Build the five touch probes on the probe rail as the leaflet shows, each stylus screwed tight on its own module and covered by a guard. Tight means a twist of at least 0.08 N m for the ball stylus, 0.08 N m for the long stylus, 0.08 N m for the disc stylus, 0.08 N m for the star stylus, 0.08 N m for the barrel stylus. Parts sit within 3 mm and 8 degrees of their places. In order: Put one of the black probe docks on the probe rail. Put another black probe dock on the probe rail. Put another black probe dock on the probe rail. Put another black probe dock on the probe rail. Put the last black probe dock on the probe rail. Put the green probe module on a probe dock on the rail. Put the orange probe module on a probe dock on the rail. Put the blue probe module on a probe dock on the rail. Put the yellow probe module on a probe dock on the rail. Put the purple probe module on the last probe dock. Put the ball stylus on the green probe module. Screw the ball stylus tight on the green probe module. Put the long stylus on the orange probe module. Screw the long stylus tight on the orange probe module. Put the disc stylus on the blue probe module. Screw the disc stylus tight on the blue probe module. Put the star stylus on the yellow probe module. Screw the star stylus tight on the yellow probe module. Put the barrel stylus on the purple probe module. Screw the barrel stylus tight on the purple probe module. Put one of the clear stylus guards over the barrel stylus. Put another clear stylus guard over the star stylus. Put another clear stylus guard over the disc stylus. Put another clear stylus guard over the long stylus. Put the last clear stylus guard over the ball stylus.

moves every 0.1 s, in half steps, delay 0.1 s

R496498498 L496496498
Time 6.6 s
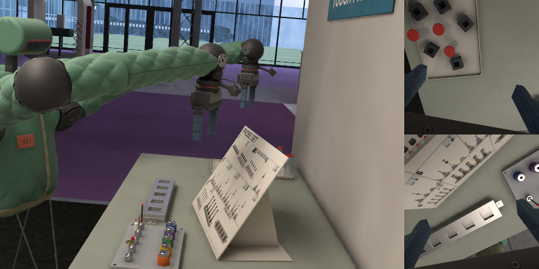C510 R506568610500600500465500406110e416528522 L549563755500600500465500406110e450534832

B496503500
B486510501
R495494504 B472519501
B462527501
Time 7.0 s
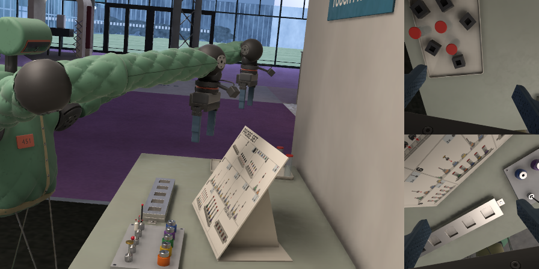C510 R505569613499600500465500406110e415528525 L547563758500600501465500406110e448534834

B457531502
B457530502
B464525502
B474518502
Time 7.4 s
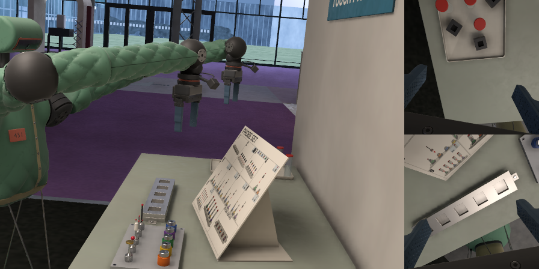C510 R492567634500600499466499406110e404528542 L533562779500600499466499406110e436534852

hold
hold
hold
L495496504
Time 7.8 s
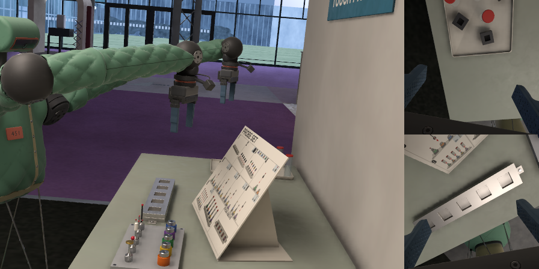C510 R490568636500600500466500406110e400529548 L531563782500600500466500406110e432533857

hold
hold
hold
hold
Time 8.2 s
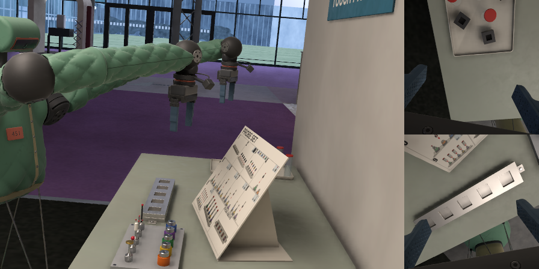C510 R489567638500600500466500406110e400528548 L530562784500600500466500406110e431534858

hold
hold
R496494501 L499496498
R494484499 L507498492500502500500
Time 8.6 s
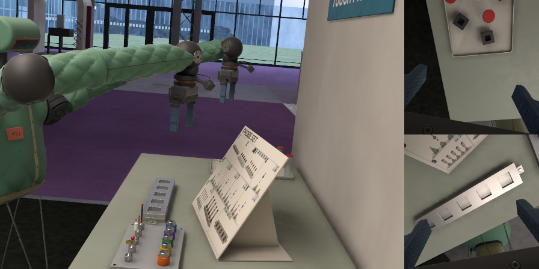C510 R490568637500600500466500406110e400528548 L531563783500600500466500406110e432534858

R492470493 L521504481500506500460
R483450475 L545516464500510500460
R469436455 L566528448500516500460e561472436
R455438434 L575542440502522499460e570476427
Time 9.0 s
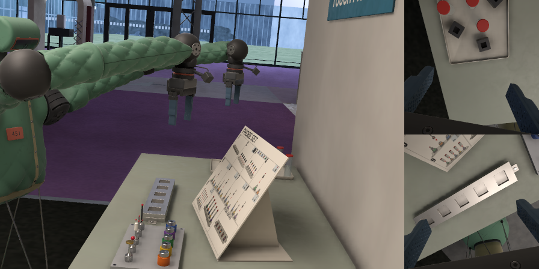C510 R487561634500600500466500406110e398527547 L538565778499600500461500408083e436532854

R442448421 L575554440500526497474e571486426
R437460415 L570568447499530498500e569502430
R435468411 L565582453499532498500e567514434
R436478410 L553592460500532497500e559524443
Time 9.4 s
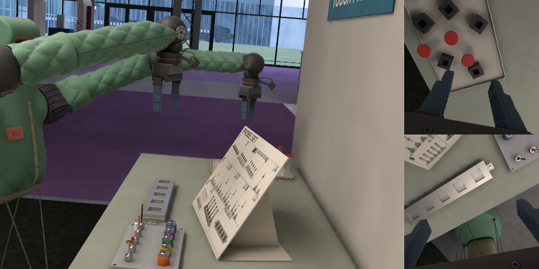C510 R476551618500600500466500406110e385524538 L553578766499600500444500417046e448528841

R434480407 L545602467500532497500
R432486406e426520452 L534606473499530498500e554560465
R431490407e424520453 L525606480499528498500
R432494408e427528456 L514598489499524498500
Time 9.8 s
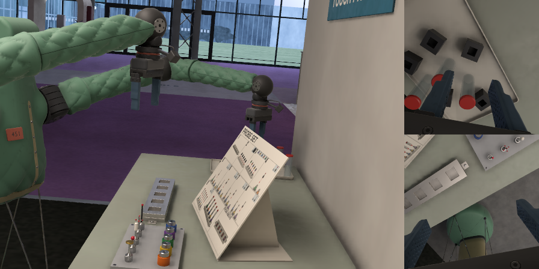C510 R463548599500600500466500406110e368527527 L562600759499600500427500432046e457535833

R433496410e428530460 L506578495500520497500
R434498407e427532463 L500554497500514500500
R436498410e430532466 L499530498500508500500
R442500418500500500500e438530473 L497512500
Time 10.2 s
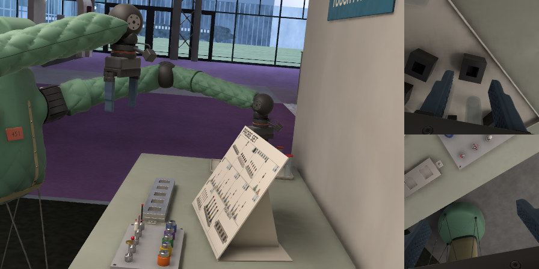C510 R450548580500600500466500406110e350533517 L564615758500600500419500441046e461542832

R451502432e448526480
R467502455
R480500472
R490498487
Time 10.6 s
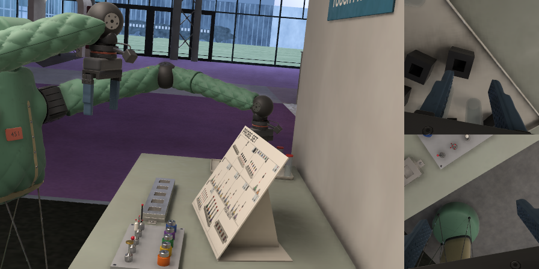C510 R441549568500600500466500406110e337538512 L564616758500600500419500442046e461543832

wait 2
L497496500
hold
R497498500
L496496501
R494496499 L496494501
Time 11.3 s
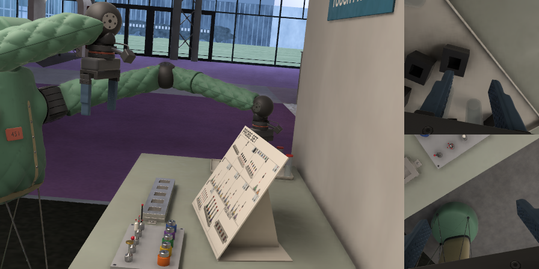C510 R440549567500600500466500406110e335539512 L564616758500600500419500442046e461543831

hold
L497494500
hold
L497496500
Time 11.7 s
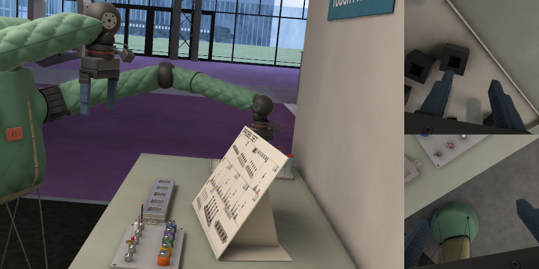C510 R440548567500600500466500406110e335539512 L564616758500600500419500442046e461543832

L500494500
L506490501
L515494503500502500500
L527510504
L531528504502504499500
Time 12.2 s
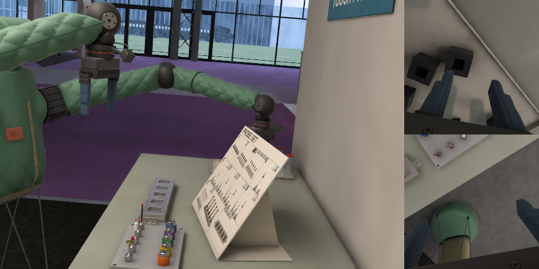C510 R440548567500600500466500406110e335539512 L566616759500600500418500443046e462543831

L525542503
L515540503499502498500
L504526502499502498500
L498510501
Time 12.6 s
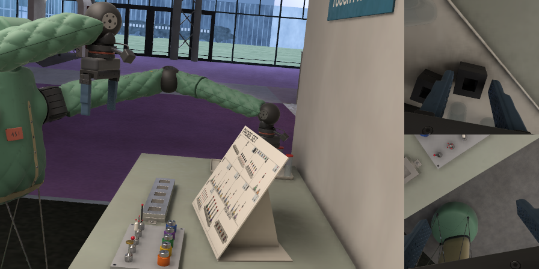C510 R440549567500600500466500406110e335539512 L571624759500600500417500444046e465547827

L497504500
R497498500 L498504501
hold
hold
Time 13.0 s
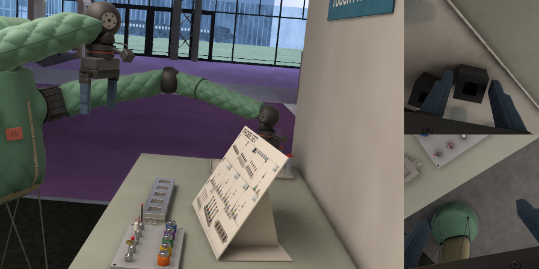C510 R440548567500600500466500406110e335539512 L571626759501600500417500445046e465548827

L497496500500500500460
L497496500500500500460
L497496500500500500460
L497496500500500500460
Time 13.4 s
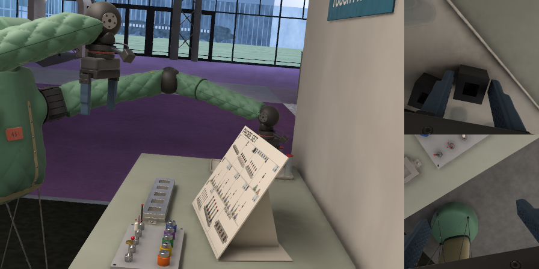C510 R440548567500600500466500406110e335539512 L572626759500600500417500445036e465548827

L497496500500500500490
L497496500500500500490
L497496500500500500490
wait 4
L497484500
L496470498
L487454493e504480486
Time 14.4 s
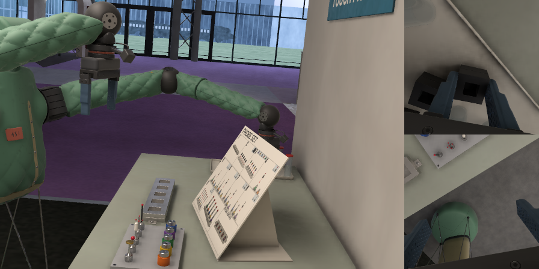C510 R440548567500600500466500406110e335539512 L571624759500600500417500445035e465548827

L472448481500498500500e500474490
L449450461500494500500
L425464445500488500500
L415478438500484500500
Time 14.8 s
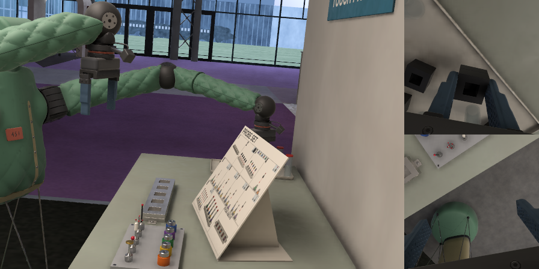C510 R440548567500600500466500406110e335539512 L564615754501600500418500442035e463543829

L411482433501482502500e496484498
L410490431500478503500e499482493
L408492430498474501500e501484492
L408496433498470501500e503486490
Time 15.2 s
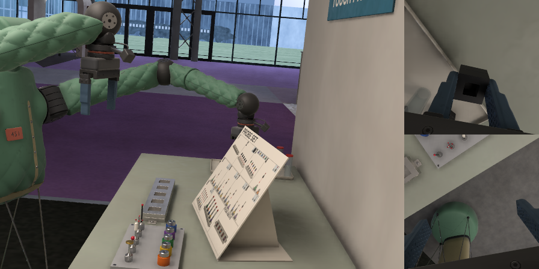C510 R440548567500600500466500406110e335539512 L546613740501600500428501431035e460540832

L408498433500468500500
L408500433500466500500
L408502433498466501500e513488477
L411502433498468501500e515482470
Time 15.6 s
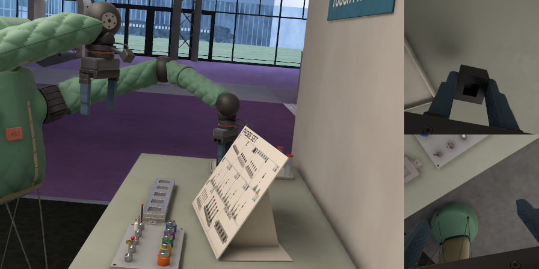C510 R440548567500600500466500406110e335539512 L527613726501600501446501416035e459537832

L408502430498466501500e517480466
L407504431498466501500e519480462
L408504433498466501500e520480458
L411506436501470502500e522478454
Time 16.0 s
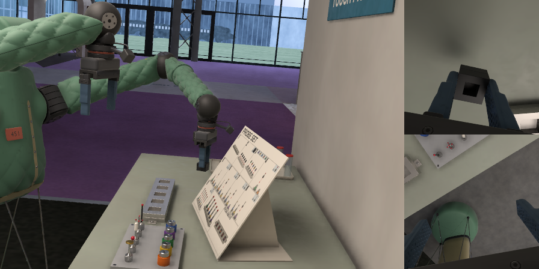C510 R440548567500600500466500406110e335539512 L508614712501600500467500406035e460532827

L409506434500470500500e524480447
L411506436498474501500e525480444
L415506438498478501500e525480444
L424506446498482501500e523484446
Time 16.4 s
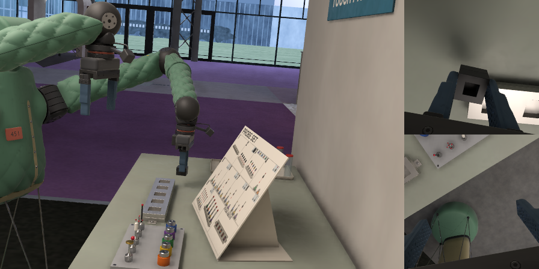C510 R440548566500600500466500406110e335539512 L490616699501600500487501401035e463527819

L437506456500486500500e521488450
L458502470498492501500e516494462
L473500483498496501500
L488498494
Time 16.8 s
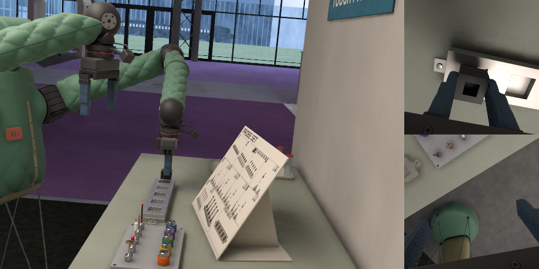C510 R440549566500600500466500406110e335539512 L479618690500600500496500400035e466523810

hold
hold
hold
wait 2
L500498503
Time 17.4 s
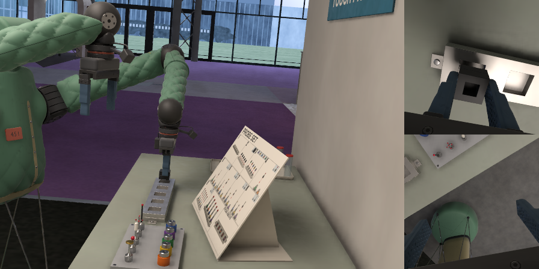C510 R440549566500600500466500406110e335539512 L478618689500600500496500400035e467523809

L501498504
hold
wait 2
L497506502500498500500
L498514504
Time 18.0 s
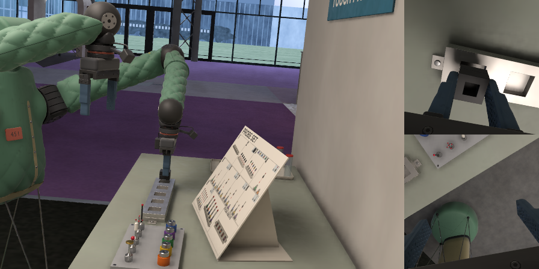C510 R440549566500600500466500406110e335539512 L478618690500600500496500400035e467523809

L500520503
L500520503
L498518501
L497514502
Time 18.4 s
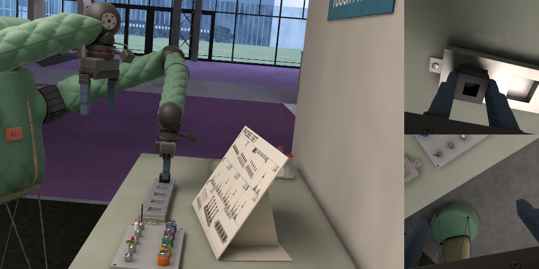C510 R440549566500600500466500406110e335539512 L478622690500600500497500400035e468525809

hold
L498502504
L500502503
hold
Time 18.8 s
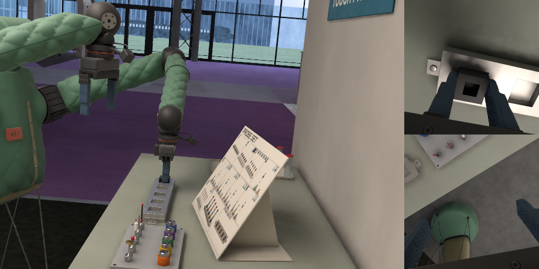C510 R440548566500600500466500406110e335539512 L478624690500600500497500400035e468526809

L500502503500500500511
hold
hold
hold
L497494502
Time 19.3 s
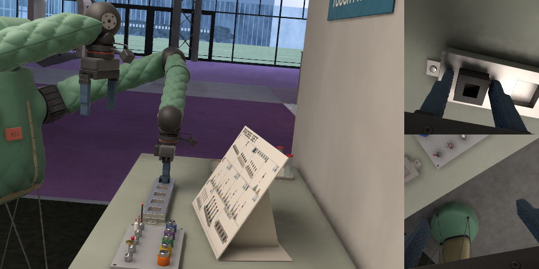C510 R440549566500600500466500406110e335539512 L478624690500600500497500400046e469526808

R488492502 L497482502
R477494500 L499470506e496488498
R460510498 L508460517
R446532497 L519456531500498500500
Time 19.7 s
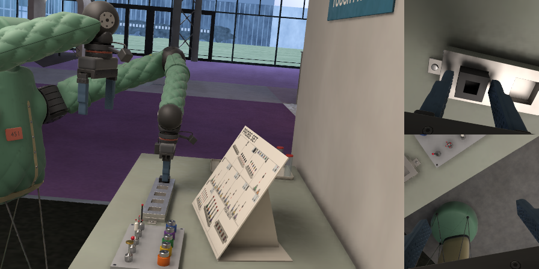C510 R438548566500600500466500406110e334539512 L478622690500600500497500400046e468525809

R445558495 L538464557
R455572498e456538486 L554474580500498500500e471520566
R473572501 L562486594500496500500e469532573
R484560502 L563492598500494500500e474558577
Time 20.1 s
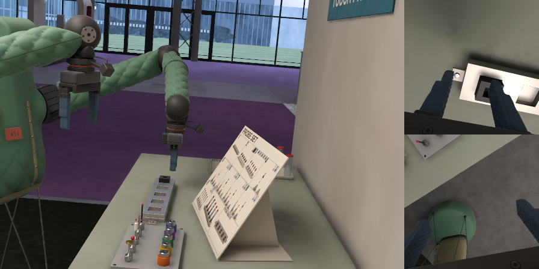C510 R428559565500600500466500406110e323546509 L485615700500600500498500400046e462526820

R493544501 L564496600500494500500e475564571
R498526501 L564498600502494499500
R497510502 L564498597502494499500
L562498594500492500500e472530545
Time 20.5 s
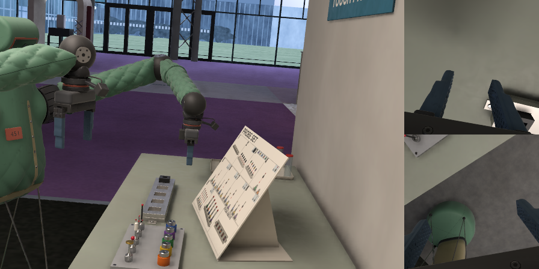C510 R426570565500600500466500406110e319550508 L499614720500600500502500400046e455536837

R497498500 L564500597500492500500e473526540
L564500597502494499500e476538540
L564504597502494499500e482550535
L562506597502492499500e482542529
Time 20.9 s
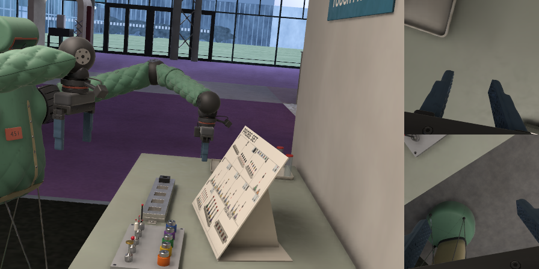C510 R426570565500600500466500406110e319550507 L513614740500600500507500400046e447544848

L560506595502492499500e483528524
L558504589e487516516
L552502579500496500500e493508508
L541502564500496500500
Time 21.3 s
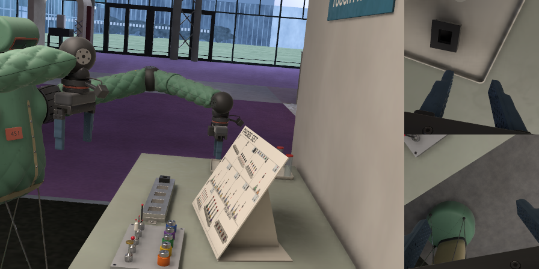C510 R426570565500600500466500406110e319550507 L526616760500600500512500401046e442551855

L529500543
L517500528
R497498500 L507498512
hold
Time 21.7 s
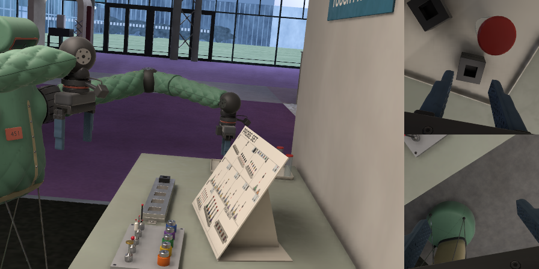C510 R426570565500600500466500406110e319550507 L533617770500600500513500401046e441553856

hold
L497496500
hold
hold
L496496498
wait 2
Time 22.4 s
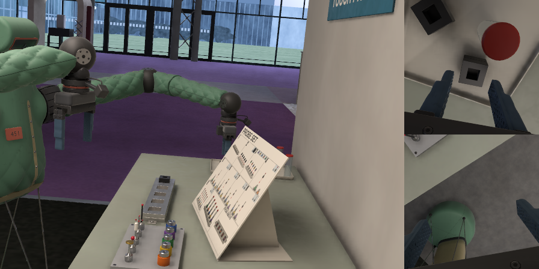C510 R426570565500600500466500406110e319550508 L533617770500600500514500401046e441553857

L499496498
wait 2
L497510500
L499526498502498499500
L499536498
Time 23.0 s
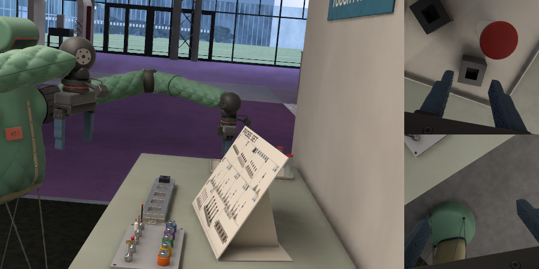C510 R426570565500600500466500406110e319550508 L533617770500600500514500401046e441553856

L499536498
L497526500
L497512500499500498500
hold
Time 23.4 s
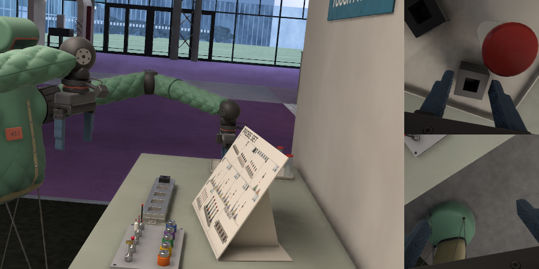C510 R426570565500600500466500406110e319550508 L533625770500600501514501401046e442555856

L497498500
hold
L499498498500500500460
L500496500500500500460
